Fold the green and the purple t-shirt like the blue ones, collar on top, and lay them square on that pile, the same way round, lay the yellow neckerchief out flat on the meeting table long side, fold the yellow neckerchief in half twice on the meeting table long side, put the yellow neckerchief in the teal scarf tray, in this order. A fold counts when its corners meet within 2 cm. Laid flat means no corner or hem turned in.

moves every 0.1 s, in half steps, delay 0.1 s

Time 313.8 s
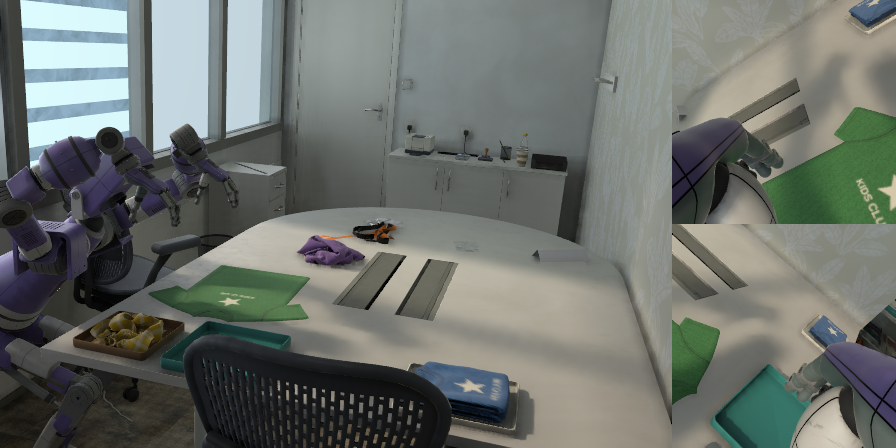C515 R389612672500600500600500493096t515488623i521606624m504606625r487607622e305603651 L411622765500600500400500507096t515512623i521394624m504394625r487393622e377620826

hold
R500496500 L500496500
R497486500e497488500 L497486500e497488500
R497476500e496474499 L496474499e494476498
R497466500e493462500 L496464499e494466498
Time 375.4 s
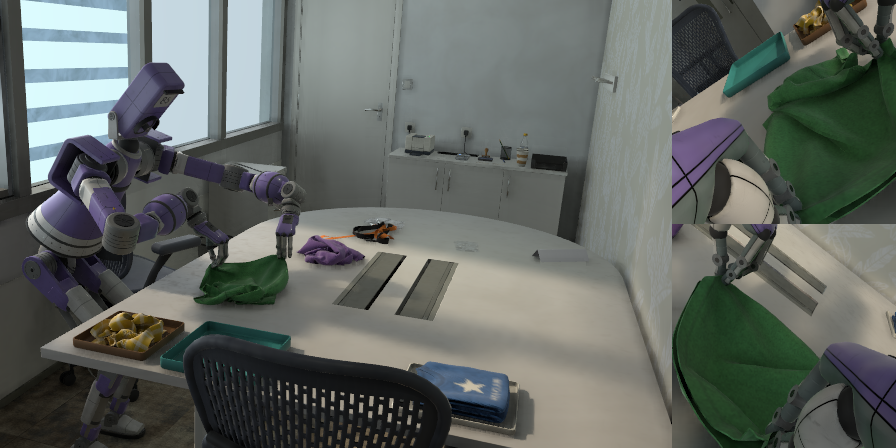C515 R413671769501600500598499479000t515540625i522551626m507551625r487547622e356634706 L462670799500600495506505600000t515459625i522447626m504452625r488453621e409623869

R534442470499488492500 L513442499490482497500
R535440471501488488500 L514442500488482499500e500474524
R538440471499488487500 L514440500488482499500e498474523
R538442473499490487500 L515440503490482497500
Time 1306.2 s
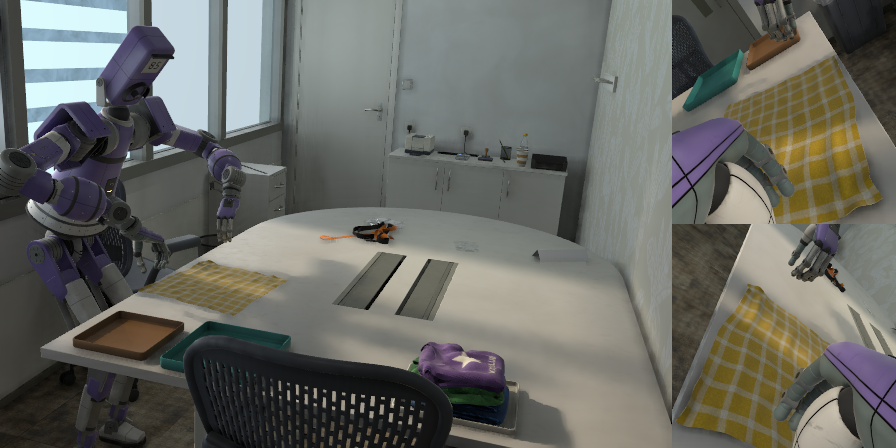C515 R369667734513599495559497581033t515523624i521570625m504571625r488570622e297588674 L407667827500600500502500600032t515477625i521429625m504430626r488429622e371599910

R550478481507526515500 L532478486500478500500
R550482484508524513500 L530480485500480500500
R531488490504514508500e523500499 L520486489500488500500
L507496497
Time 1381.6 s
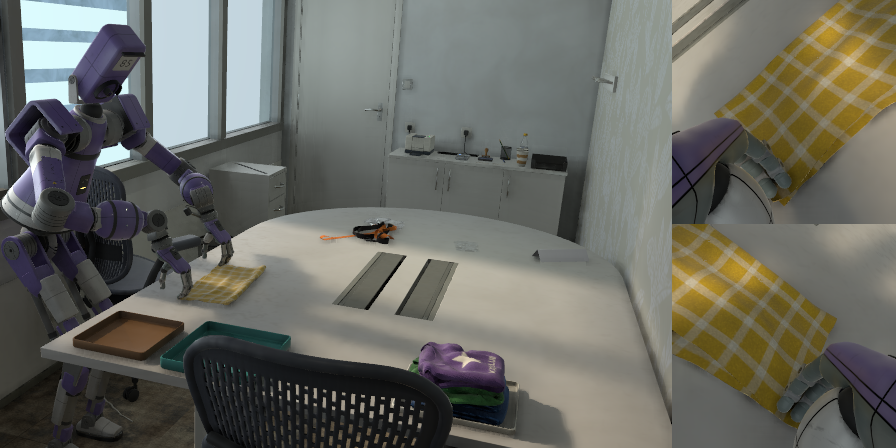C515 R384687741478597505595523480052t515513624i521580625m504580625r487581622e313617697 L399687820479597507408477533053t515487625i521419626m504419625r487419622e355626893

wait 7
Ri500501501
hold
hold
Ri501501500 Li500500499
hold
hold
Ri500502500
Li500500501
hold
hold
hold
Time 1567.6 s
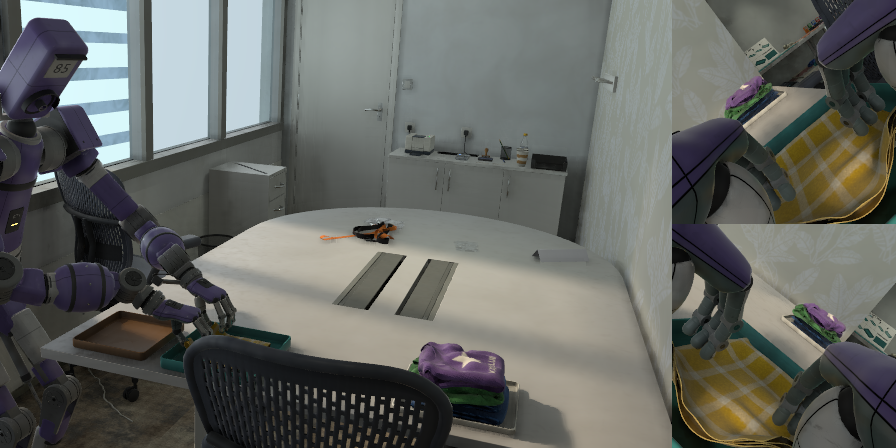C515 R424683637532595499594467496023t515528624i521566626m504566625r487566622e324631597 L432682664528595485417532545024t515472625i521434625m504433625r487434622e357638746

R490492503500500514500 L490492503506500512500
R490492503500500514500 L490492503506500512500
R492488504501500513500 L492488501506500512500
R492488504501500513500 L492486501506500512500
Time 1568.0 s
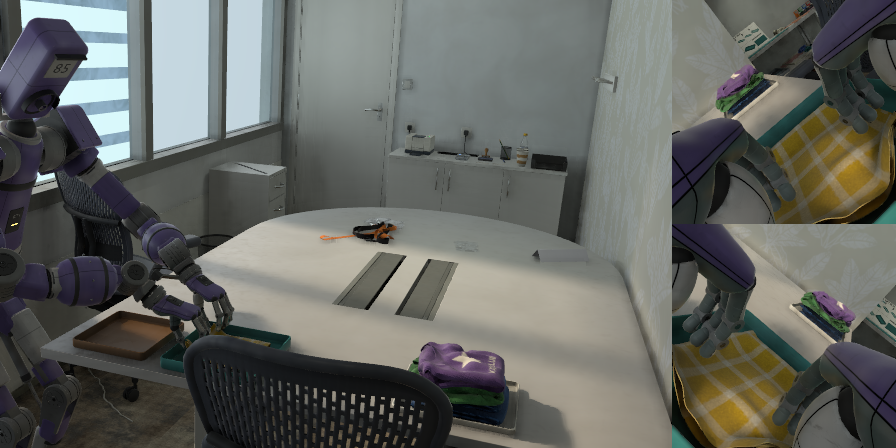C515 R422681637522597499597478495023t515528624i521566626m504566625r487566622e326628596 L429681665520597490414523547023t515472625i521434625m504434625r487434622e360636746

R495484504499500512500 L494482501505500511500
R495480504500500510500 L496478499505500511500
R496480502501500508500e513480492 L496482499504500508500
R498484499500500507500 L497486500503500507500
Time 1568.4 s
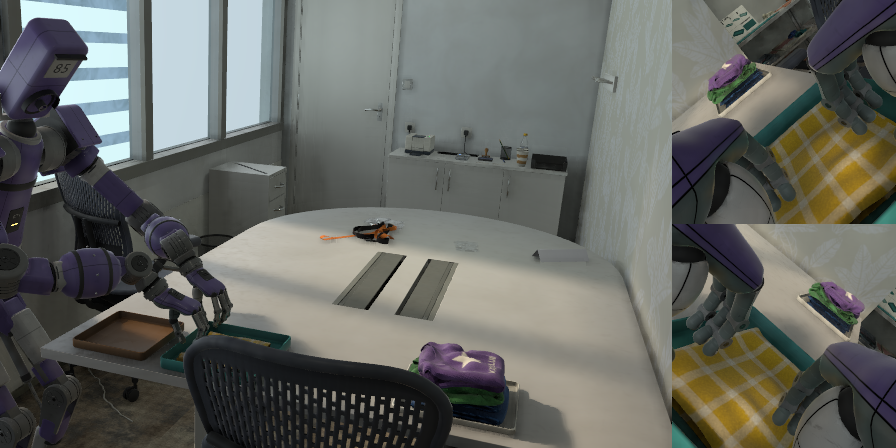C515 R420678638514599499599486495023t515528624i521566626m504566625r487566622e328626595 L428677665512599494413513547023t515472625i521434625m504434625r487434622e363633746

L497492500502500504500
R499498502
R500500500502500501500
R500500500
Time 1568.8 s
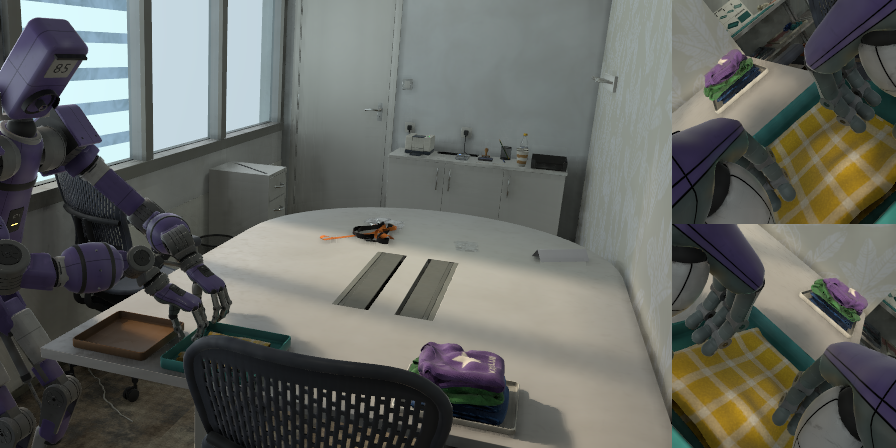C515 R420676638511599499599489495023t515528624i521566626m504566625r487566622e330623594 L427675665509599495413510547023t515472625i521434625m504434625r487434622e364632745

hold
R500498500500498500500t500497500i500502500m500502500r500502500 L503498500500502500500t500502500i500498500m500497500r500497500
R503494495499494502500t500492500i500508500m500508500r500508500 L506492502502506501500t500508500i500492500m500492500r500492500
R507488490499490504500t500487500i500513500m500513500r500513500 L509484504502512504500t500513500i500487500m500487500r500488500e517478510
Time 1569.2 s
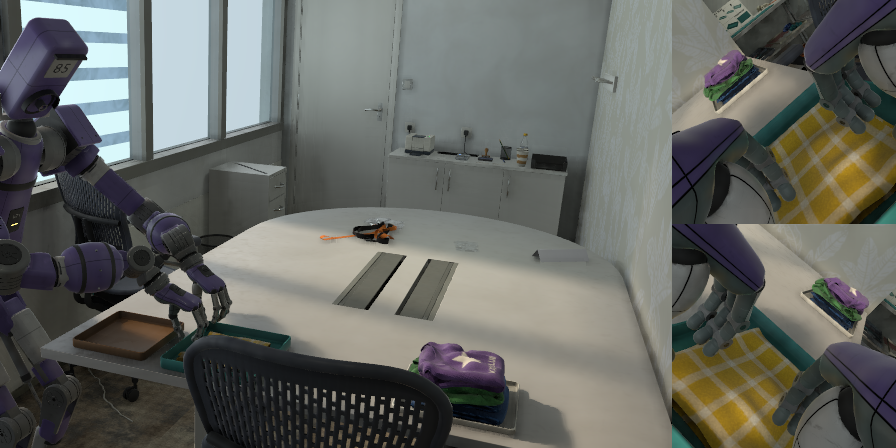C515 R419676638510599500599490496024t515527624i521567626m504567625r487567622e330623594 L427675665509599495413510548024t515473625i521433625m504434625r487433622e364632745

R510482483499486504500t500484500i500516500m500516500r500514500 L514478508504520505500t500516500i500484500m500484500r500484500e525468513
R512478476500480507500t500487500i500512500m500512500r500512500 L520474509504524505500t500513500i500488500m500488500r500488500
R513478475500478507500 L521470505503526507500t500507500
R513480475500480507500 L521470505504526505500
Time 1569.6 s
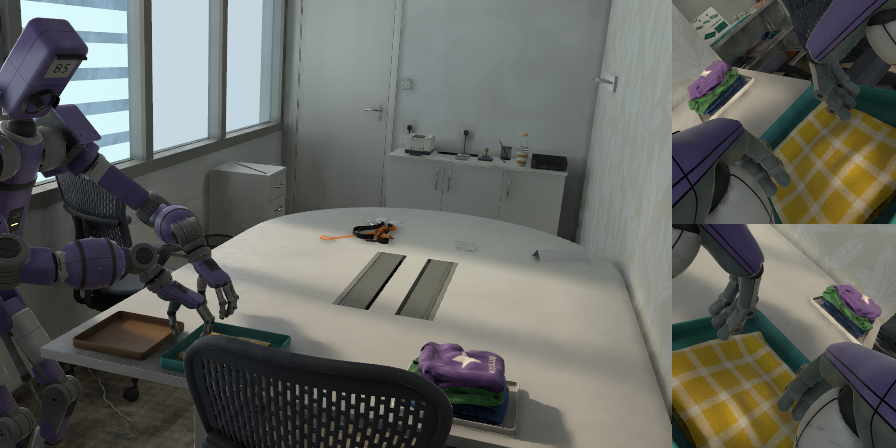C515 R421673636507600500600493505055t515513624i521582626m504582625r487581622e331618591 L429672667506600497419507558054t515488625i521418626m504418625r487418622e369626747

R515484472499478504500 L525472503502526504500
R516484470500476503500 L529474501502526504500
R517484466500474503500 L530474499502528501500
R515486464499474502500 L530476499502528501500
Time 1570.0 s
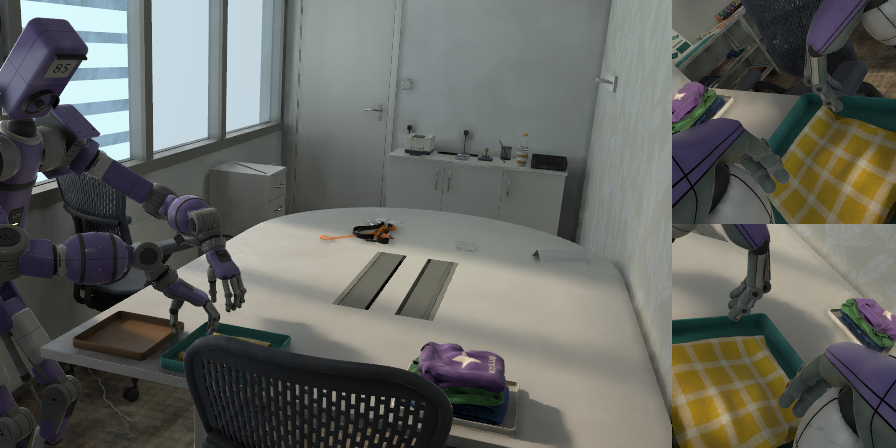C515 R424668629502600500597498524063t515508624i521586626m504586625r487586622e333612589 L435665667501600498433502574063t515492625i521414625m504414625r487414622e374619746

R515486464499476502500 L530478499502526501500
R515486464499476502500 L531478498502526501500
R517488463499474502500 L533478499502528501500
R517490463499476502500 L532480496502526501500
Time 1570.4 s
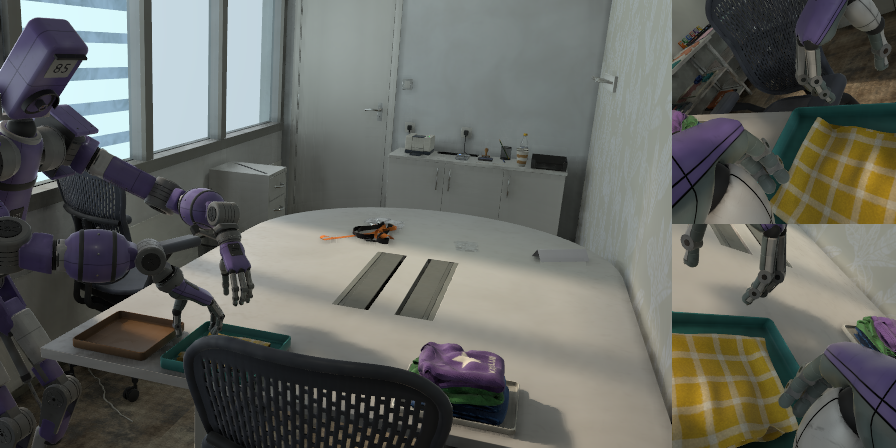C515 R427665622501600500592499540063t515508624i521586626m504586625r487586622e335608588 L441660667500600499448501585063t515492625i521414625m504414625r487414622e378613740

R515492469499480502500 L528484495502522501500
R510496475499484502500 L520486497501516498500
R506496487 L511492498501508498500
R503498495500498500500
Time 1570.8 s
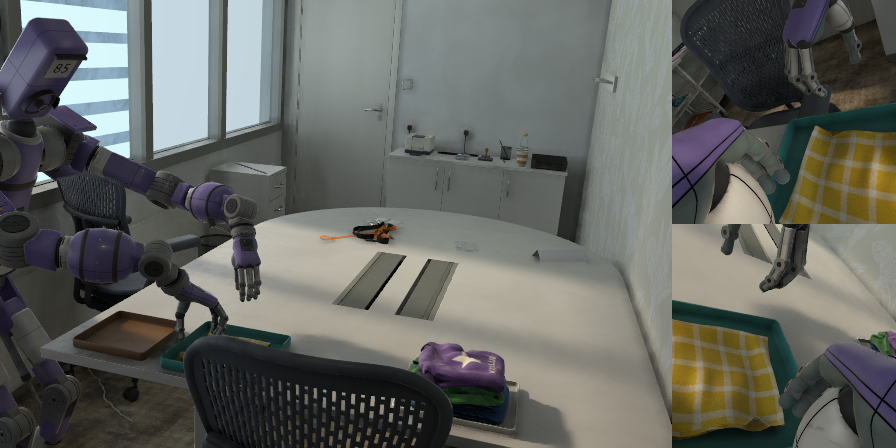C515 R431663614500600500583500556063t515508624i521586626m504586625r487586622e339606592 L448656666500600500466500594063t515492625i521414625m504414625r487414622e382607731

R500500500
L500500500500500500500
L500500500
R500500500
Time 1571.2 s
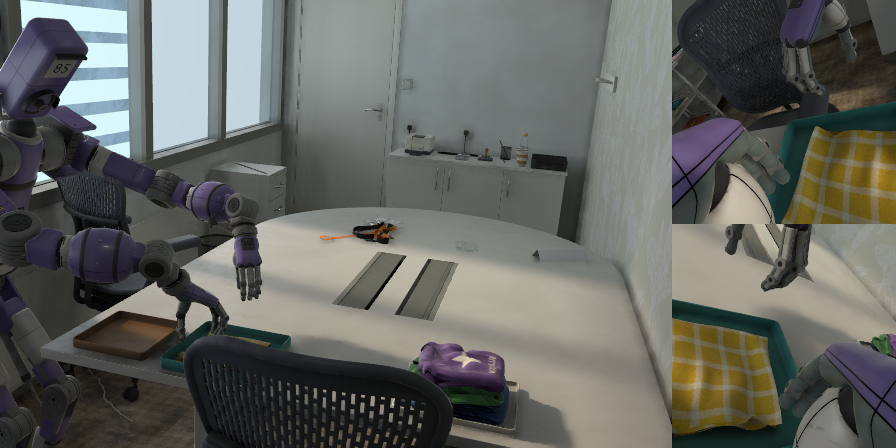C515 R431663614500600500582500557063t515508624i521586626m504586625r487586622e340606592 L448655666500600501467499594063t515492625i521414625m504414625r487414622e382606730

R500498500 L500496500
Re500504490 Le506508509
R500498500e500512483 L500498500e508516513
Re498518482 Le510524514
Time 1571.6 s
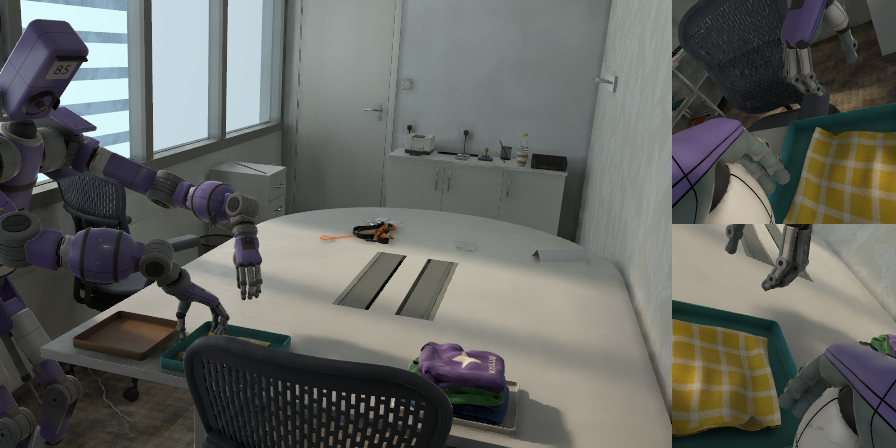C515 R431663614499600500583501556063t515508624i521586626m504586625r487586622e340606591 L448655666500600501467499594063t515492625i521414625m504414625r487414622e382606731

Re499518480 Le510524514
Re500524483 Le511528513
Re500524483 Le512526511
Re500524486 Le510526510
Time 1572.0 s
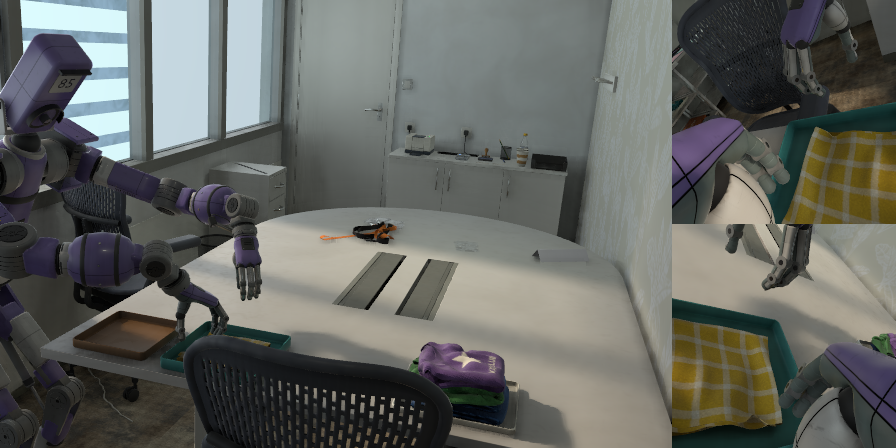C515 R431663613500600500583500556063t515508624i521586626m504586625r487586622e340611587 L448655666500600501467499594063t515492625i521414625m504414625r487414622e384612734

Re502524487 L500500500e510526507
R500500500e503522490 Le508522506
Re501518491 Le507520505
R500502500e502514494 L500500500e506516502
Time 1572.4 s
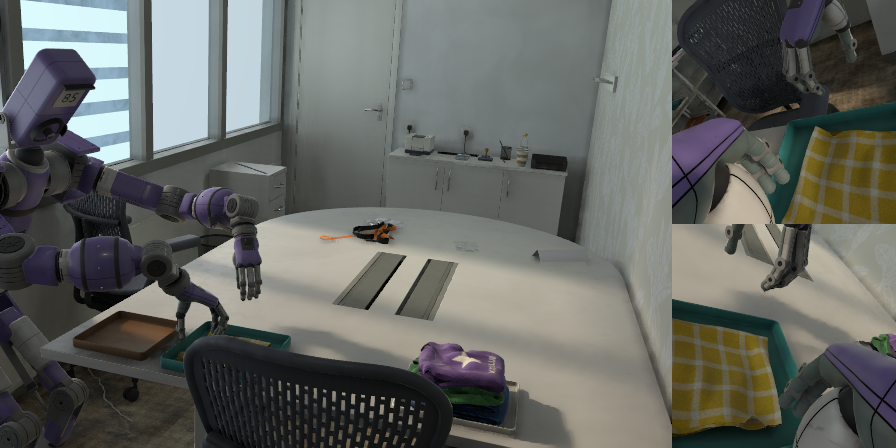C515 R431663614500600500583500556063t515508624i521586626m504586625r487586622e340616584 L448655666500600501467499594063t515492625i521414625m504414625r487414622e387618736

Re501510496 Le503510502
L500502500
hold
hold
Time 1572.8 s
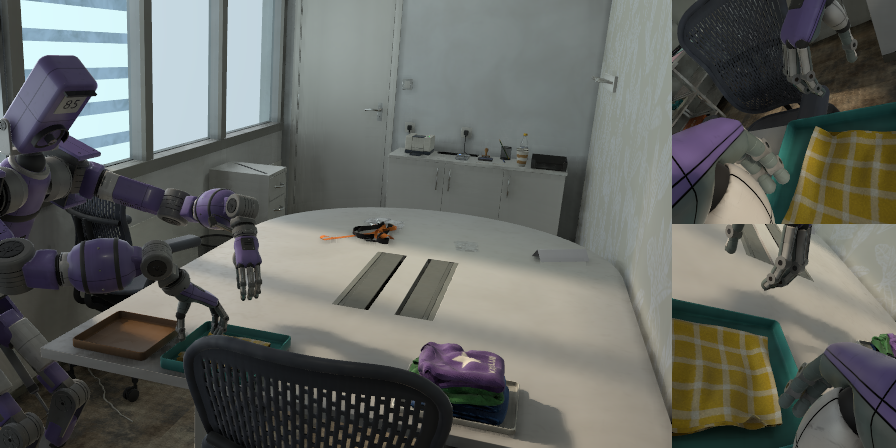C515 R431663613500600500583500556063t515508624i521586626m504586625r487586622e340618583 L448655666500600501467499594063t515492625i521414625m504414625r487414622e388620736

hold
R482498497500506500500t500497500i500503500m500503500r500503500 L497506483496498499500t500498500i500503500m500503500r500503500
R460492494500514500500t500491500i500509500m500509500r500509500 L495508465491494496500t500496500i500505500m500505500r500505500
R440486492500522500500t500486500i500514500m500514500r500513500 L494512449487492494500m500505500
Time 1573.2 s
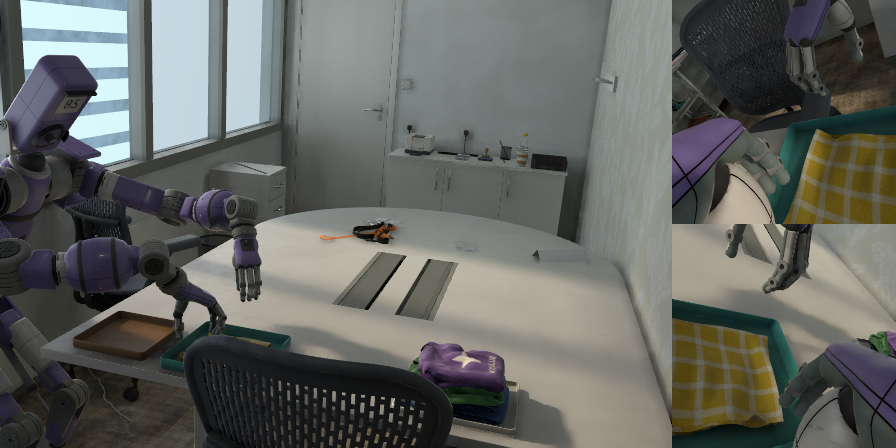C515 R428662613500600500584500554067t515506624i521588626m504588625r487588622e339618582 L448656664500600498465502594060t515491625i521416625m504416625r487416622e387621736

R428486491500528500500t500484498i500512499m500516500r500515500 L493518441486490492500t500496500i500505500m500505500r500505500
R429486489500530500500t500489498i500510498r500509500 L492520438486488492500t500496500i500505500m500505500r500505500
R435486491502530501500r500506500 L493520441485488494500i500505500m500505500r500505500
R443488497502532501500t500498500 L495518445483488493500t500496500i500505500m500505500r500505500
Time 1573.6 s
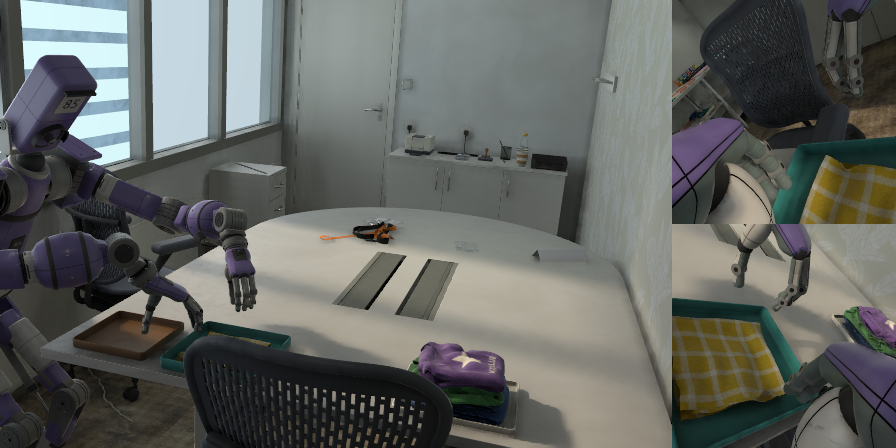C515 R413659611500600499594500535096t515489623i521605625m504605625r487604622e325618572 L447659650506599488458513590049t515486625i521422626m504423625r487422622e386626732

R450490499500530500500 L498520447484486491500t500496500i500505500m500505500r500506500
R457492499500526500500 L498524447486486492500t500496500i500505500m500505500r500506500
R463492496502520501500 L498528444487488494500t500495500i500505500m500505500r500506500
R467492499500516503500 L500532444490488493500t500495500i500506500m500505500r500506500
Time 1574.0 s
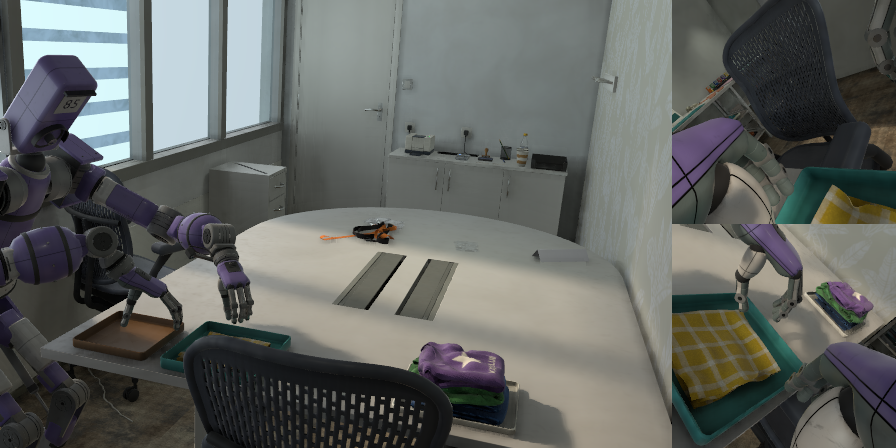C515 R404657611501600500599499516096t515488623i521606624m504606625r487607622e316616567 L446663640512597479452524584039t515482625i521428626m504428625r487429622e383632727

R470494501499516502500 L502532445493488493500t500494500i500506500m500505500r500506500
R473494500500516500500 L502534452492488494500t500494500i500506500m500505500r500506500
R476494503502516501500e490488493 L503534458492488494500t500494500i500506500m500505500r500506500
R483496500500514500500e495492497 L503534465492488494500t500494500i500506500m500505500r500506500
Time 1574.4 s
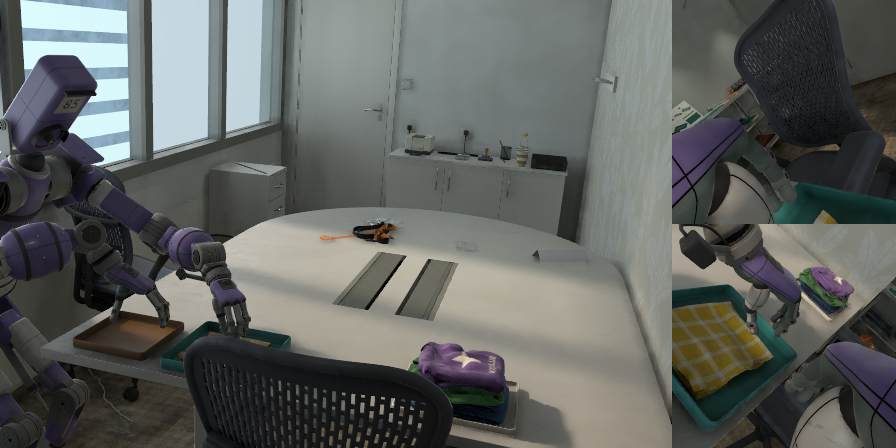C515 R396655611501600500600499502096t515488623i521606624m504606625r487607622e312616565 L447671627519595473445533577023t515475625i521436626m504436625r487437622e380636718

R491498499500512500500 L501530474495490494500t500494500i500506500m500505500r500506500
L502528484496494495500t500494500i500506500m500505500r500506500
R499500502499502502500 L503526490t500494500i500506500m500505500r500506500
L503524495t500494500i500506500m500505500r500505499
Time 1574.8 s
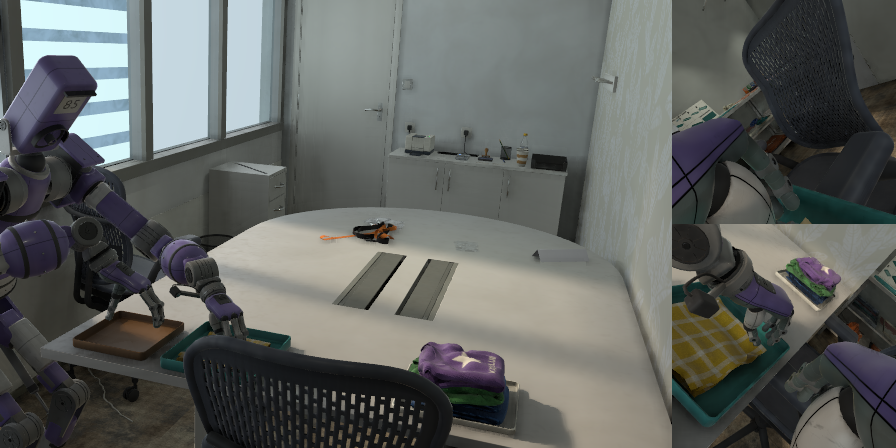C515 R394655611501600500600499494096t515488623i521606624m504606625r487607622e311615564 L447677622523593471441537572011t515468625i521443626m504441625r487444622e377640712

R500500500500500500500 L502522494t500494500i500505500m500505500
L502522494t500494499m500505499
R500500500 L502518494t500497499i500503499m500501500
L501516496t500493498i500506498m500502499r500504500
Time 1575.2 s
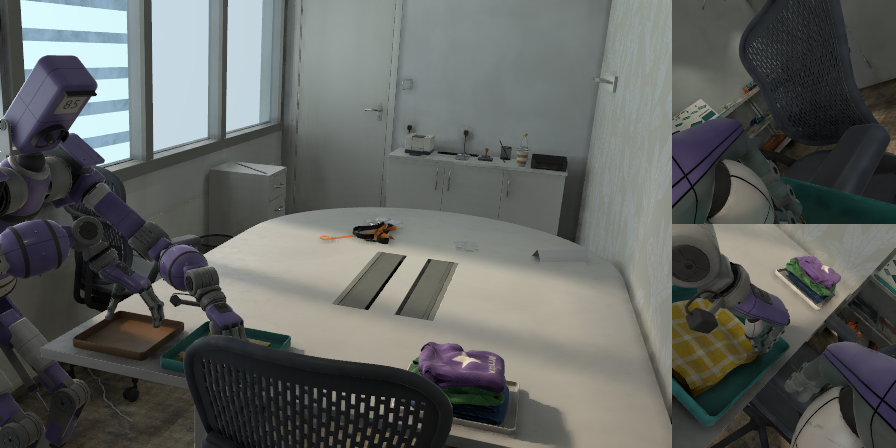C515 R394655611500600500600500494096t515488623i521606624m504606625r487607622e311615564 L448683620524593471441538572000t515461625i521449626m504448625r487449621e376640709

L501516496t501492497i499506497
L501516496i499505498
L502512497t501492498
L502508497
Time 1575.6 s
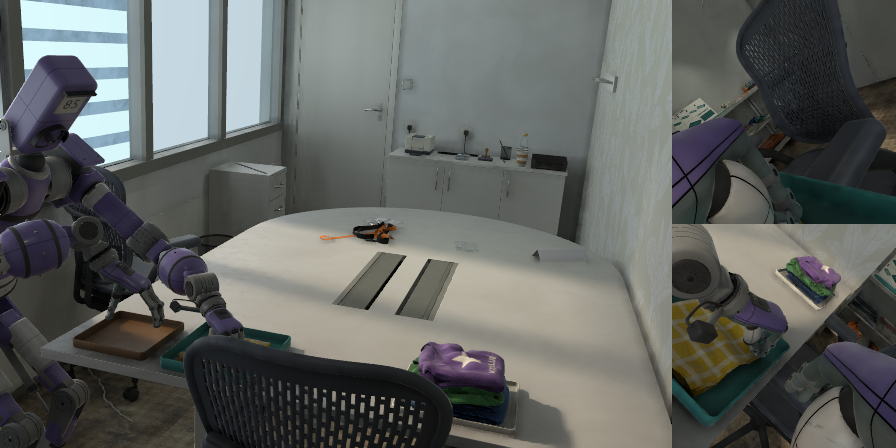C515 R394655611500600500600500494096t515488623i521606624m504606625r487607622e311615565 L448686619524593471442538572000t514460624i521452625m504449624r487453621e375640707

L501506498
Lm500501500
L500502500i500505498
hold
Lt502491497
L500502500
hold
L500504500
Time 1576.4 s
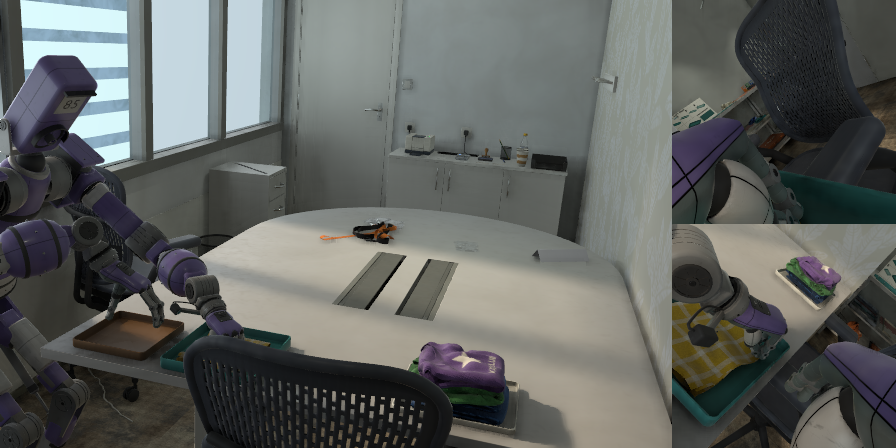C515 R394655611500600500600500494096t515488623i521606624m504606625r487607622e311615565 L448687619524593471442538572000t514459624i522452625m504450625r487453621e375639705

hold
hold
Lm500501500
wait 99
L500498500
L500494500
L499486502
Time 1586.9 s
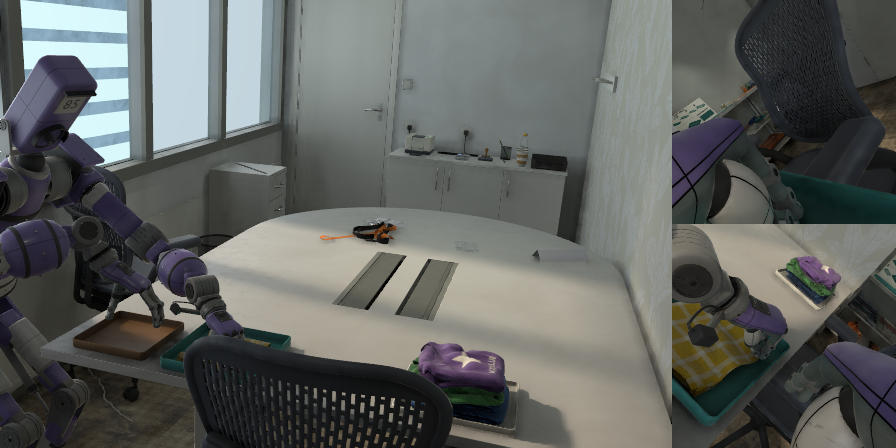C515 R394655611500600500600500494096t515488623i521606624m504606625r487607622e311615565 L448687619524593471442538572000t514459624i522452625m504450625r487453621e375639705

L499480502
L499476504
L499472504m500501499e510492517
L498470506503502502500
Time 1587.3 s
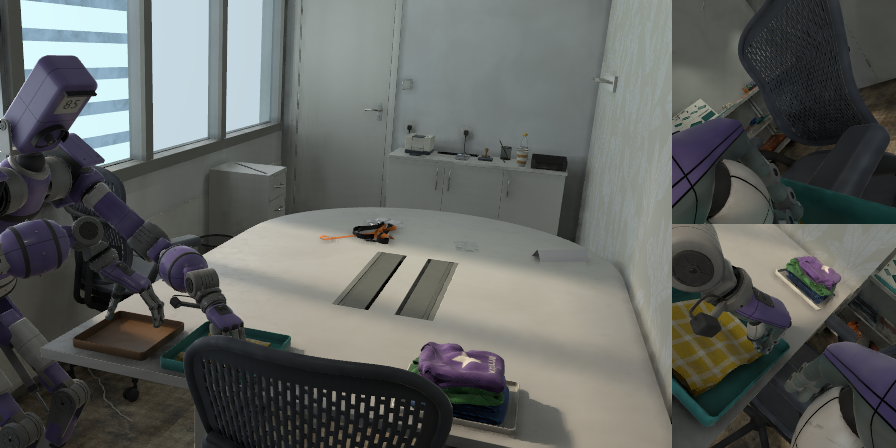C515 R394655611500600500600500494096t515488623i521606624m504606625r487607622e311615565 L448682619524593471441538572000t514459624i522452625m504450625r487453621e375639708

L499466509504502505500
L500462517507504507500t502494498i499501499r500496500
L502458526510506507500
L499462526508506506500t502493498
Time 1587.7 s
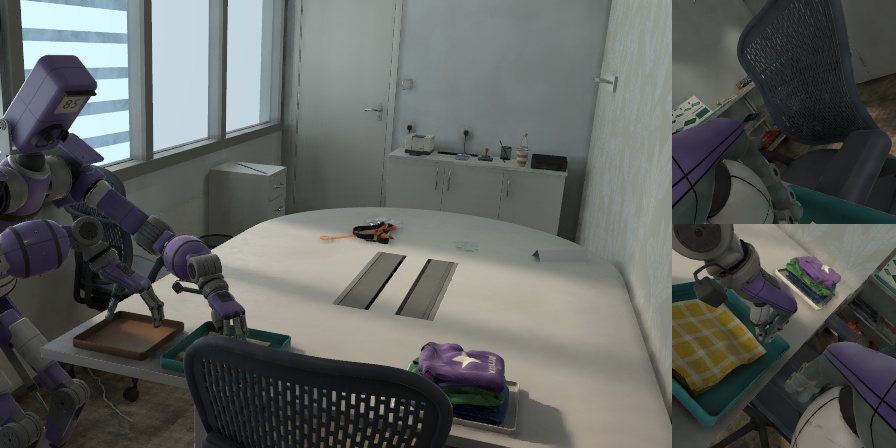C515 R394655611500600500600500494096t515488623i521606624m504606625r487607622e311615565 L448674622520595474442532575000t514460624i521452625m504450625r487451621e378636711

L497470522507504505500t502492498
L496484512i500502499
hold
Lt502494498i500501499
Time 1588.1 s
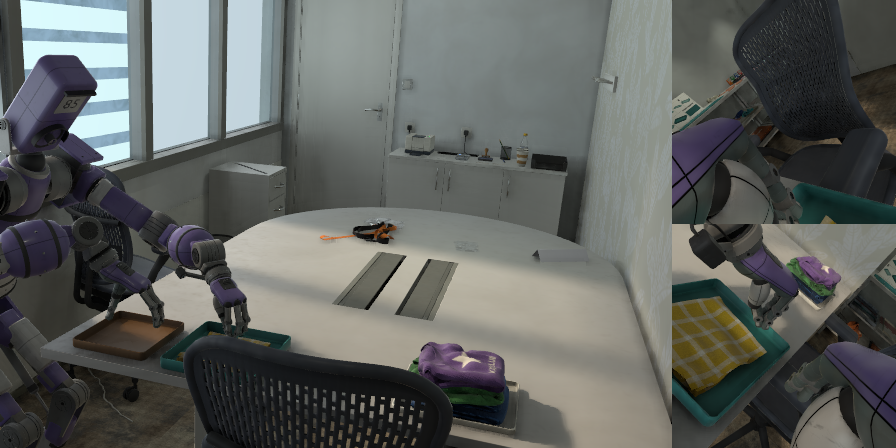C515 R394655611500600500600500494096t515488623i521606624m504606625r487607622e311615565 L447669626517596478443528577000t514460625i521452625m504450624r487449621e381633715

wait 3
L501494516503504502500t502493498
L500488532507508505500t501503501i500491502m500491503r499491503
L499482550508510506500t501528503i502467504m499467505r499468505
L496478561511512508500t501548500i503448501m500449501r499455502
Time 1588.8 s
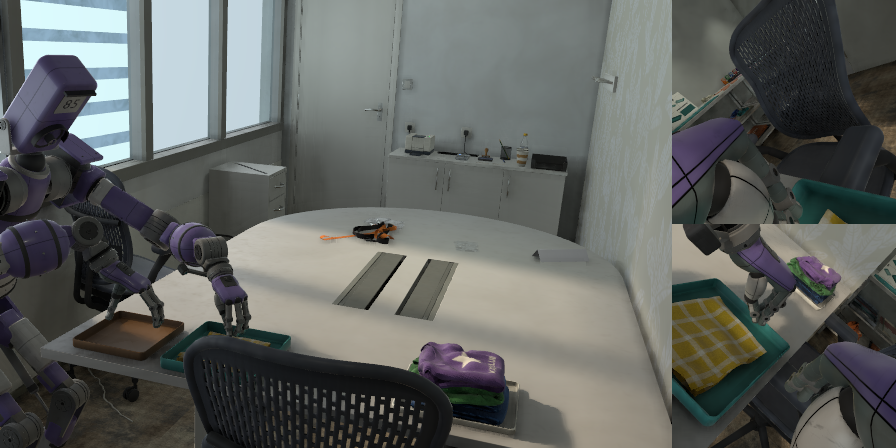C515 R394655611500600500600500494096t515488623i521606624m504606625r487607622e311615565 L447668630515597480445525579000t514460625i521451625m504448625r487446622e382632718

L497476564514512508500t501545497i500457499m501462499r501458497
L498474565513512506500i498471495m501479497
L497474567511512508500m500491497r501490497
L498474569513512509500
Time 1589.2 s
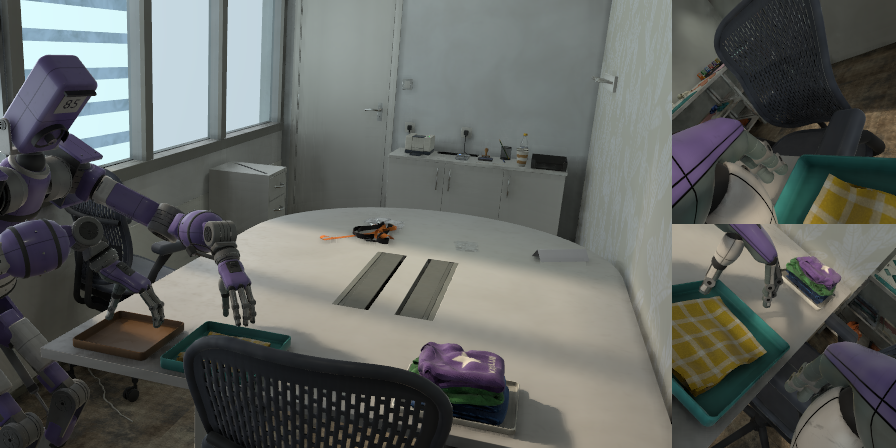C515 R394655611500600500600500494096t515488623i521606624m504606625r487607622e311615565 L446663644509599487451515586095t515509624i522400626m504399627r487396623e384629727

L497476567513512509500m500497499
L498476562511512508500
L497482552511510505500
L498488538509508504500
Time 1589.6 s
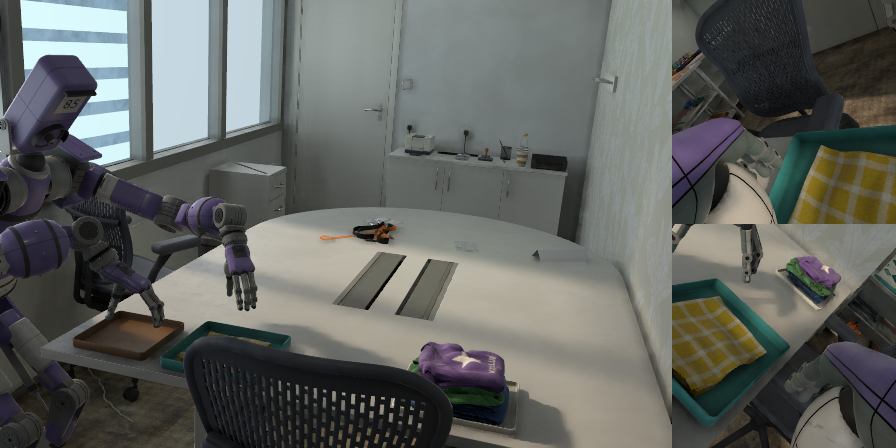C515 R394655611500600500600500494096t515488623i521606624m504606625r487607622e311615565 L445658657503600495458506590096t515512623i521394624m504394625r487394622e386625735

L501492520
L501498506
hold
hold
